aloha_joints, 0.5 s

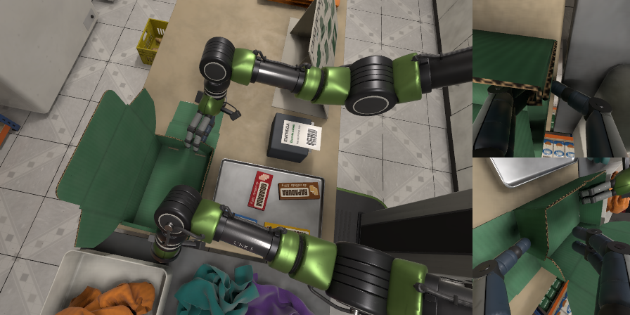R joints -4 42 55 10 -94 -73, 727 -53 80, 16 75 -64, 13 63 77, 59, tips 0 -39 145, 12 37 146, -12 37 146. L joints -6 39 53 -37 -85 -77, 739 211 19, 24 -7 -97, -1 100 -8, 2, tips 0 6 139, 12 -14 144, -12 -14 145. Torso joints 588. Base. Camera 590 201 727, 3 -34 -94, -97 -24 5
[-0.105, 0.687, 0.922, -0.647, -1.486, -1.347, 0.02, 0.000, 0.006, 0.139, 0.012, -0.014, 0.144, -0.012, -0.014, 0.145, -0.074, 0.731, 0.952, 0.167, -1.632, -1.273, 0.47, 0.000, -0.039, 0.145, 0.012, 0.037, 0.146, -0.012, 0.037, 0.146, 0.588, 0.000, 0.000, 0.000]

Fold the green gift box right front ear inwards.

[-0.109, 0.679, 0.956, -0.652, -1.516, -1.364, 0.03, 0.000, 0.007, 0.139, 0.012, -0.015, 0.144, -0.012, -0.015, 0.145, -0.074, 0.725, 0.969, 0.167, -1.641, -1.271, 0.47, 0.000, -0.039, 0.145, 0.012, 0.037, 0.146, -0.012, 0.037, 0.146, 0.588, 0.000, 0.000, 0.000]
